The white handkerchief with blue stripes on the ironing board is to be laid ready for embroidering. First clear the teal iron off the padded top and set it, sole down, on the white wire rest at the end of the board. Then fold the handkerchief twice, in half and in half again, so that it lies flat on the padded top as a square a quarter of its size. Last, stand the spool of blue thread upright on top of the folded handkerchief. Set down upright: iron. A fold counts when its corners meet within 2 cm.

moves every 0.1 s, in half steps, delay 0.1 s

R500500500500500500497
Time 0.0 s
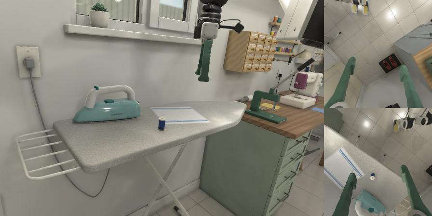C518 R536525428500600500491500400124e601432457 L470519212500600500490500400124e529423171

R491502504502498501500e492486491
R476504509504494500489e476462477
R451508516509488501500e450442462
R426512524513484501491e422444459
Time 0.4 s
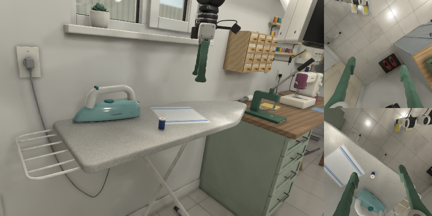C518 R532525429500600502494502400113e598428455 L470518212500600500491500400124e529423171

R408514530518478501500
R399516534520476502491
R397516537520476502500
R397516537520476502490e405510477
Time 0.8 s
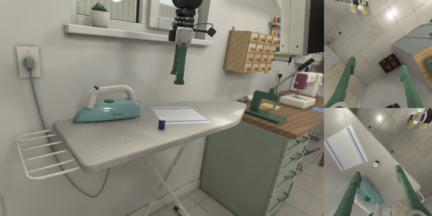C518 R513529436499599515510515402097e578418446 L470519212500600500490500400124e529423171

R396514535520476502500e411530490
R395516536520476502490e415534490
R394514538521474503500e421530484
R395516536521474503491e426534484
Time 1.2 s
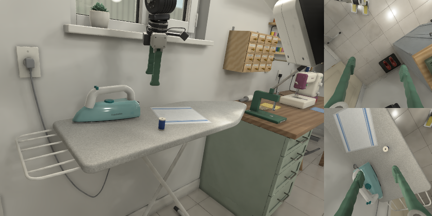C518 R491532444495596528527528408079e558422442 L470519212500600500490500400124e529423171

R397514535521476503500e428536481
R398514536521476503491e432540481
R400514537520476505500e439538478
R404514534519478504496e444542481
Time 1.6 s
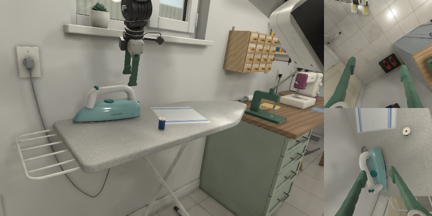C518 R469536451489591540543541419063e541430437 L470519212500600500490500400124e529423171

R421510528515480502500e456542488
R444506521512486503500e473536498
R470502512507492504500e488524505
R490498506
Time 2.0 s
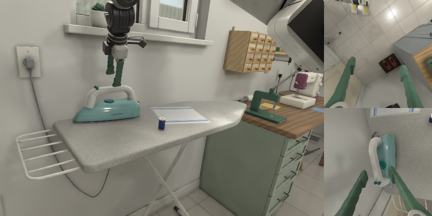C518 R454538457483586547552549430060e531438434 L470519212500600500490500400124e529423171

hold
R502498501502500501500
R499500502
R498506503
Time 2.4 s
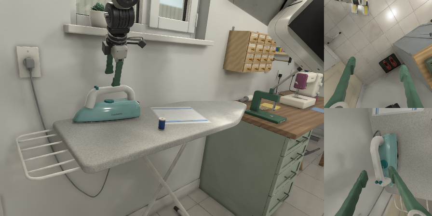C518 R453538457482586548552550431060e531439434 L470519212500600500490500400124e529423171

R498514508
R495526516e496524511
R491540523e493542519
R490550529e491544516
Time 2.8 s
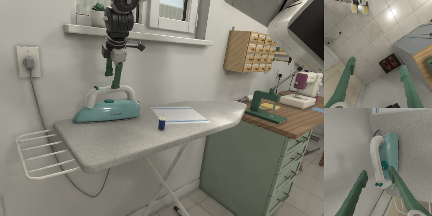C518 R452540459482586548552550430060e530442435 L470519212500600500490500400124e529423171

R489552531e489540510
R489540523e493538512
R494526515e497530512
R499516509502500501500e500516507
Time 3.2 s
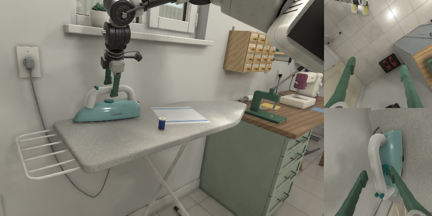C518 R450551465482586548552550430060e528451438 L470519212500600500490500400124e529423171

R500506504e502506504
Re502500501
R500500500500500500460
R500500500500500500460
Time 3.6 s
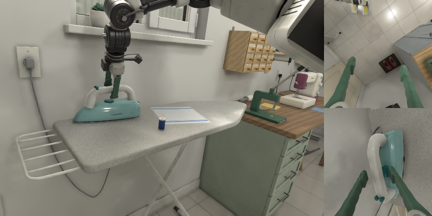C518 R450553466482585549551551431060e527453439 L470519212500600500490500400124e529423171

R500500500500500500460
R500500500500500500460
R500500500500500500460
R500500500500500500470
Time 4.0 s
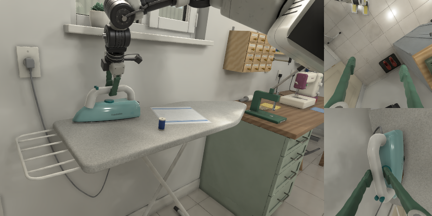C518 R450553466482585549551551431029e527453439 L470519212500600500490500400124e529423171

hold
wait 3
R501488498
R499474497499500502500
R491456488499492502500
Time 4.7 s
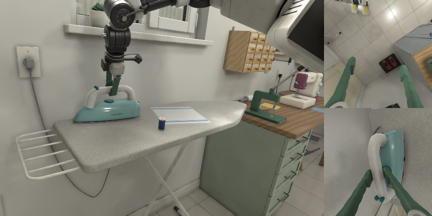C518 R450553466482585549552550431028e528453439 L470519212500600500490500400124e529423171

R486444473500482500500
R480448451500470500500
R471466439501460503500
R464482435501454503500
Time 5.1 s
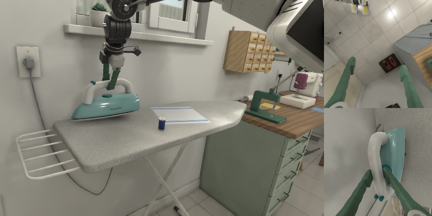C518 R447545461476586545561550438028e530448439 L470519213500600500490500400124e529423171

R462490434500452500500
R464488435500452500500e508502509
R466488431499452502500e509506512
R467490430499450502500e508498507
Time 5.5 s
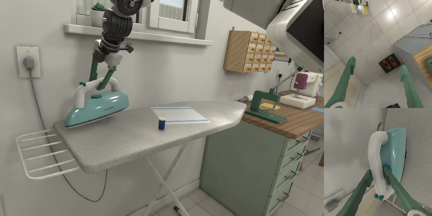C518 R439544447462586535579550464028e532446440 L470519213500600500490500400124e529423171

R464488430499450502500
R462490427499452502500
R461494424499452502500
R460496421499452502500
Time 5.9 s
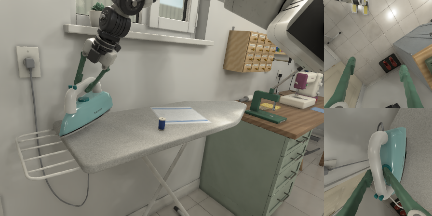C518 R431543433452586518587550495028e532447440 L470519213500600500491500400124e529423171

R460496421500450500500
R460498419499452502500
R458500418499452502500e469530482
R460500419499452502500e467536481
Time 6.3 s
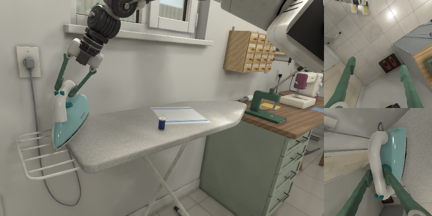C518 R422545418449586501584549523028e527448436 L470519213500600500490500400124e529423171

R463502425499456502500e464536474
R471510442501464503500
R482518459501476503500
R493520480500488500500
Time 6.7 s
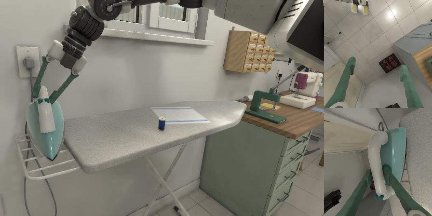C518 R412548400452586482570550552028e520456431 L470519213500600500490500400124e529422171

R500512493500496500500
hold
R504494500
hold
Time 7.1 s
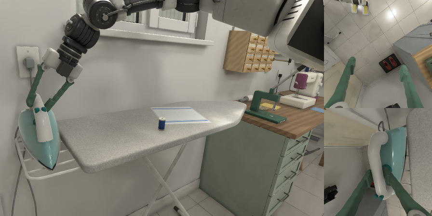C518 R411553398453586479566550556028e518459429 L470519212500600500490500400124e529422171

hold
hold
hold
hold
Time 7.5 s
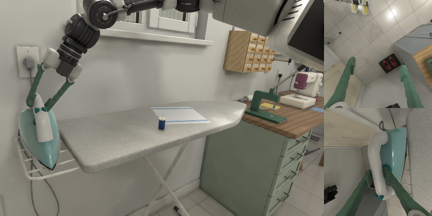C518 R411552397453586479566550556028e517459429 L470519212500600500491500400124e529422171

R504488500
hold
hold
hold
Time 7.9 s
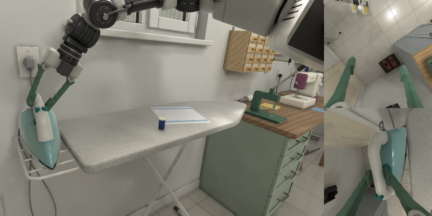C518 R411552398453586479566550556028e518459429 L470519212500600500491500400124e529422171

R503492499
hold
hold
hold
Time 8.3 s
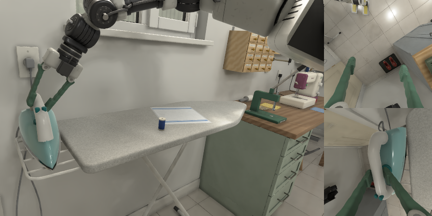C518 R411552398453586479566550556028e518459429 L470519212500600500490500400124e529422171

hold
hold
hold
hold
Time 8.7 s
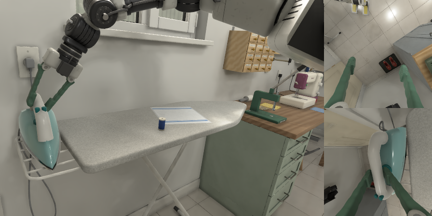C518 R411552398453586479566550556028e518459429 L470519212500600500490500400124e529422171

hold
hold
hold
hold
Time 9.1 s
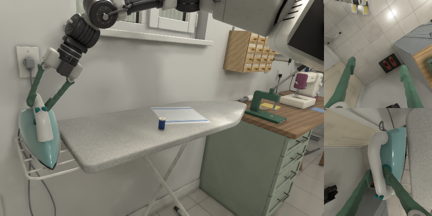C518 R411552398453586479566550556028e518459429 L470519212500600500490500400124e529422171

hold
hold
hold
hold
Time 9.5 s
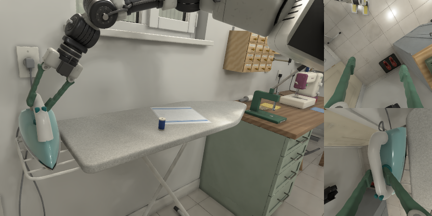C518 R411552398453586479566550556028e518459429 L470519212500600500490500400124e529422171

hold
hold
hold
hold
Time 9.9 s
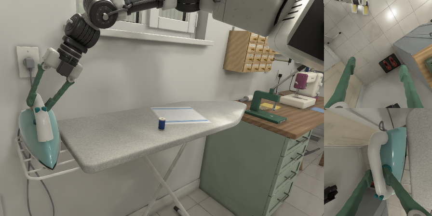C518 R411552398453586479566550556028e518459429 L470519212500600500490500400124e529422171

hold
hold
hold
hold
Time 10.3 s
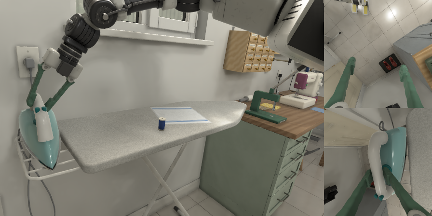C518 R411552398453586479566550556028e518459429 L470519212500600500490500400124e529422171

hold
hold
hold
hold
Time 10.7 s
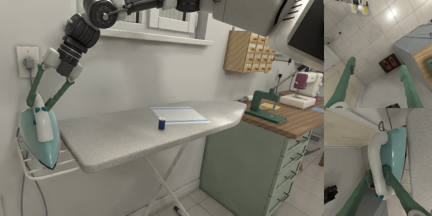C518 R411552398453586479566550556028e518459429 L470519212500600500490500400124e529422171

hold
hold
hold
hold
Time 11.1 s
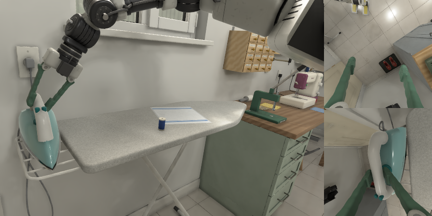C518 R411552398453586479566550556028e518459429 L470519212500600500490500400124e529422171

hold
hold
hold
hold
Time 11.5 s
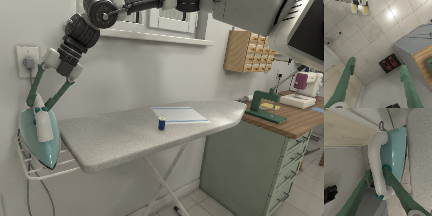C518 R411552398453586479566550556028e518459429 L470519212500600500490500400124e529422171

hold
hold
hold
hold
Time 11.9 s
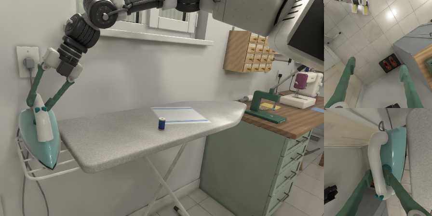C518 R411552398453586479566550556028e518459429 L470519212500600500490500400124e529422171

hold
hold
hold
hold
